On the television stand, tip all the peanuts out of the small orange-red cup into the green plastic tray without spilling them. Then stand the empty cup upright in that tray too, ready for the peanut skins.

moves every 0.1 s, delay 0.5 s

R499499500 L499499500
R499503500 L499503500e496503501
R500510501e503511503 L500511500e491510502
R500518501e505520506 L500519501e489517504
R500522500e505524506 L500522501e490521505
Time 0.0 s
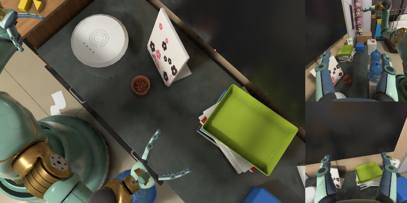C578 R507654255579507561561502421083t500451596i500549597e480706201 L416679335584507446445515418083t500550596i500451597e370737356

R499521499e505523505 L499521499e492520506
R497515498e504517504 L498515498e494515506
R497506498e503509502 L497506498e495507504
Le497501501
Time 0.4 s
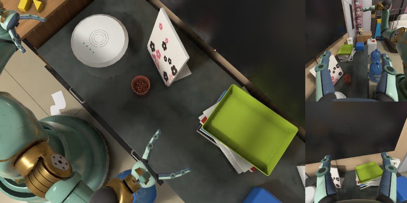C578 R507659256579507561561502421083t500451596i500549597e481711202 L416684335584507446445515417083t500550596i500451597e367742357

R498499499
hold
hold
R503504504499498501500
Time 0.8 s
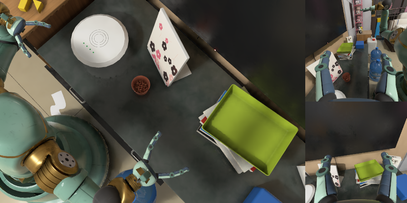C578 R507665256579507561561502421083t500450596i500549597e483719204 L416690335584507446445515417083t500550596i500451597e364748360

R508510510497496501500
R515519517495494502500
R519527523494493503500
R521534527493492504500
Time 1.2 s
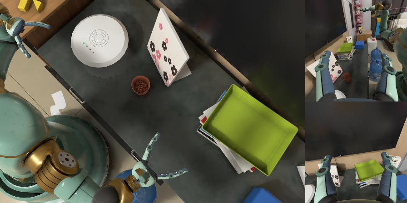C578 R507665255579507561561502421083t500450596i500549597e483719204 L416690335584507446445515417083t500550596i500451597e363748359

R521539529493491504500
R519541530494492503500
R516543529494493503500
R512544529494493503500
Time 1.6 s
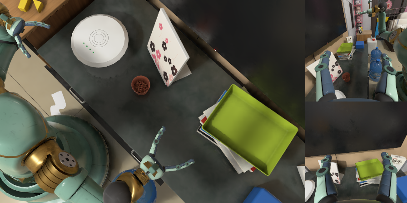C578 R512672261575513565566500425083t500450596i500549597e483722205 L416690335584507446445515417083t500550596i500451597e363748359

R509545528495494503500
R506546527495494503500
R502547527495494503500
R498547526495494502500e496518509
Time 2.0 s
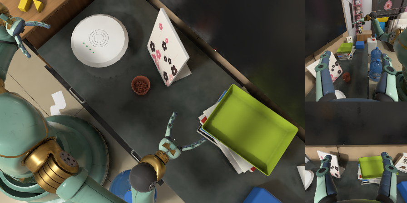C578 R521691276564524573575496435083t500450596i500549597e482731208 L416690335584507446445515417083t500550596i500451597e363748359

R495548525496494502500
R492548524496494502500
R489547523495494503500
R486547522495494503500
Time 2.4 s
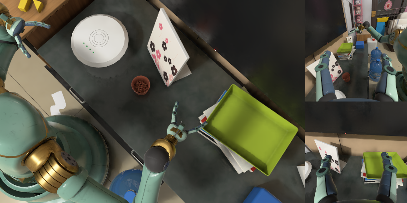C578 R524709286557532576581495441083t500450596i500549597e481735209 L416690335584507446445515417083t500550596i500451597e363748359

R483547521495494502500
R479546519495494502500
R477546518495494503500
R475545516495493503500
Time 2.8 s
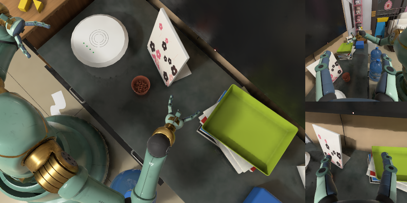C578 R521733299548540578586495450083t500450596i500549597e478745214 L416690335584507446445515417083t500550596i500451597e363748359

R472544515494493503500
R469543513493493503500
R468542512493492504500e487516510
R466540510493491504500
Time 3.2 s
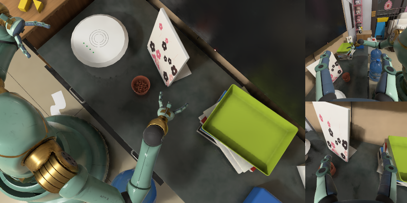C578 R513754308539548579591494458083t500450596i500549597e474753218 L416690335584507446445515417083t500550596i500451597e363748359

R465539508493491504500
R467534506493491504500
R472528504494492504500
R479520502496494503500
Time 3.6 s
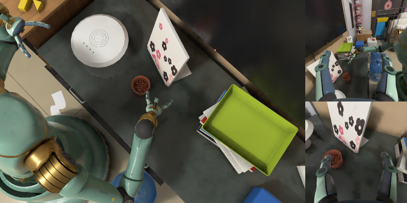C578 R502771313529556578595495468083t500450596i500549597e470758220 L416690335584507446445515417083t500550596i500451597e363748359

R486513500497496502500
R493506499
hold
hold
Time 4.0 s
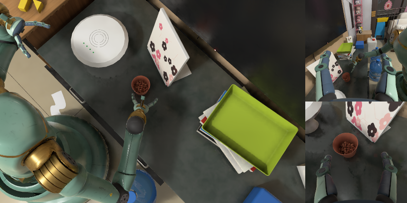C578 R486789317514566574598499482083t500450596i500549597e464763224 L416690335584507446445515417083t500550596i500451597e363748359

hold
hold
hold
R500498500
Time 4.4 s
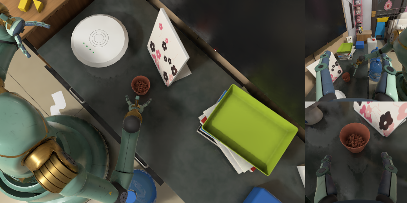C578 R482792317510568572599500486083t500450596i500549597e463764224 L416690335584507446445515417083t500550596i500451597e363748359

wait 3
R500502505
R501505511
R503510517
R504515521
R503515520
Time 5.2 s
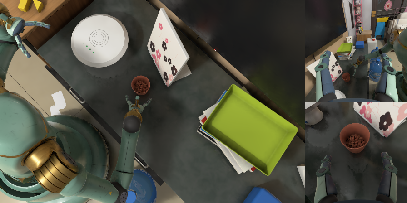C578 R482792317510568572599500486083t500450596i500549597e464764224 L416690335584507446445515417083t500550596i500451597e363748359

R502513517500500499500
R502512514
R501510511
R501507508
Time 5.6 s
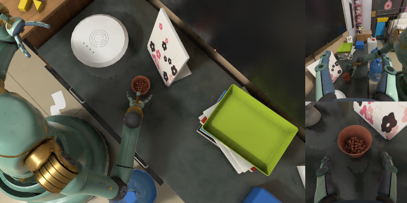C578 R483797324510568572599500486083t500450596i500549597e463766231 L416690335584507446445515417083t500550596i500451597e363748359

R501505505
R500502503
hold
hold
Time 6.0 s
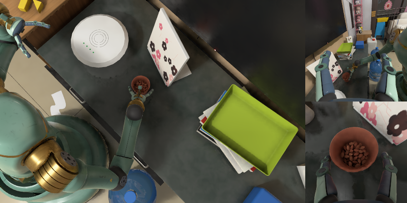C578 R484802330511568572599500486083t500450596i500549597e463768237 L416690335584507446445515417083t500550596i500451597e363748359

hold
Rt500509500i500488500
Rt500512500
Rt500511500i500489500
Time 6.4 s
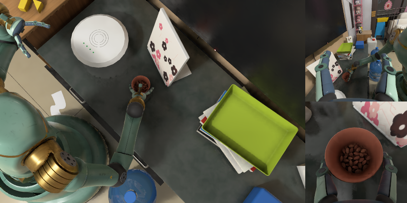C578 R484804332511568572599500486083t500450596i500549597e462768240 L416690335584507446445515417083t500550596i500451597e363748359

Rt500502500i500494499
Rt500503502i500489502
Rt500511502i500478500
Rt500520501i500470498
hold
R501495499t500522500i500469496
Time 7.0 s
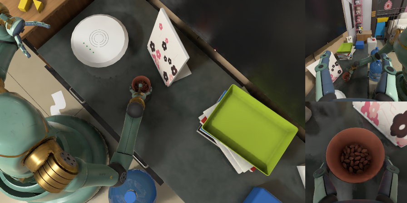C578 R484804332511568572599500486070t500459596i500540597e462768240 L416690335584507446445515417083t500550596i500451597e363748359

R501488499500501500500
R505477497500502500500i500468496
R512466493500504500500
R520460490500506500500e511492495
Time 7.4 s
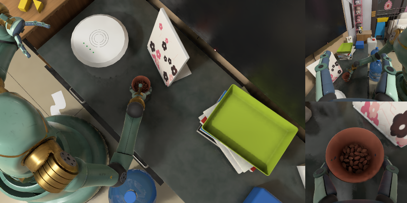C578 R484804332511568572599500486068t500459597i500538597e462768240 L416690335584507446445515417083t500550596i500451597e363748359

R527458486500507500500e514490495
R533460483500509500500
R537463482500510500500
R539467481500511500500
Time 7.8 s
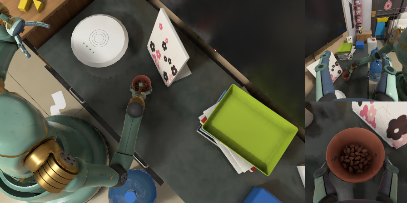C578 R486797331512568572599500484067t500460597i500538597e465767239 L416690335584507446445515417083t500550596i500451597e363748359

R541470479500512500500
R543473478500513500500
R544476478500513500500
R544478478501514500500e511489501
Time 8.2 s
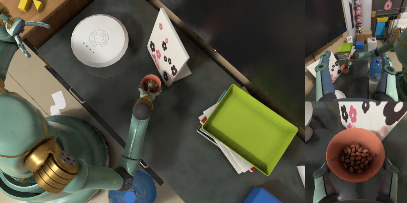C578 R499780325521568570596500472067t500460597i500538597e471762235 L416690335584507446445515417083t500550596i500451597e363748359

R545480477502514500500e510490503
R545482477503515502500e510490504
R544484478505516503500
R541487479507517504500
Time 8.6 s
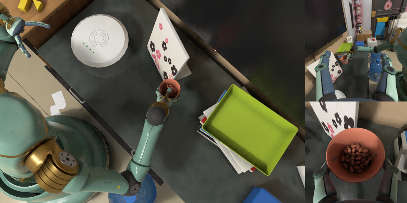C578 R518768316533569565589500455067t500460597i500538597e478755233 L416690335584507446445515417083t500550596i500451597e363748359

R538489481509516505500
R535491482510516506500
R534493483510515506500
R533494483511514505500
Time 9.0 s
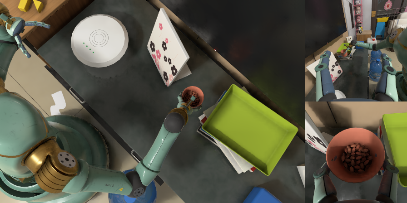C578 R537760306545567559577504437067t500460597i500538597e482751234 L416690335584507446445515417083t500550596i500451597e363748359

R532495483512514505500
R529496484511513505500
R526496487509511504500
R520497490508509503500
